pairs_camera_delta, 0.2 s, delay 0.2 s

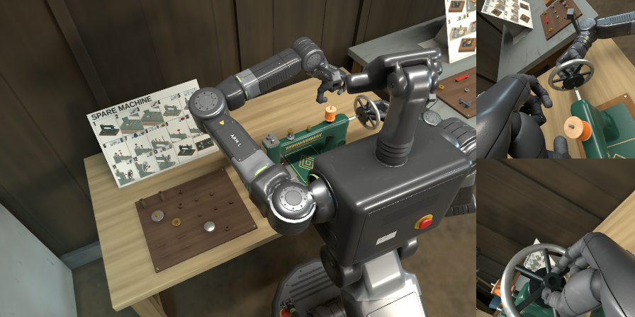R 459 -163 1227, -90 22 -38, -42 -65 63, 9, tips 15 31 124, 15 64 125, 7 45 62, -10 43 56, -22 42 51. L 296 -189 1101, 8 66 75, -85 44 -29, 27, tips 16 -18 106, 16 -76 107, 6 -43 74, -10 -40 66, -21 -39 60. Base. Camera 1036, -8 -66 -75

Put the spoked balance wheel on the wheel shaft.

R: position x=-4 y=+1 z=-1 rotation rx=-1.8 ry=-3.2 rz=+2.5 grip=-9 thumb thumb_x=+6 thumb_y=+29 thumb_z=-12 index index_x=+6 index_y=-29 index_z=-13 middle middle_x=+0 middle_y=+0 middle_z=+0 ring ring_x=+0 ring_y=+0 ring_z=+0 little little_x=+1 little_y=-1 little_z=+1 | L: position x=+0 y=+0 z=+0 grip=-1 thumb thumb_x=+0 thumb_y=+0 thumb_z=+0 index index_x=+0 index_y=+0 index_z=+0 middle middle_x=+0 middle_y=+0 middle_z=+0 ring ring_x=+0 ring_y=+0 ring_z=-1 little little_x=+0 little_y=+0 little_z=-1 | base forward=+0 left=+0 turn_left=+0.0
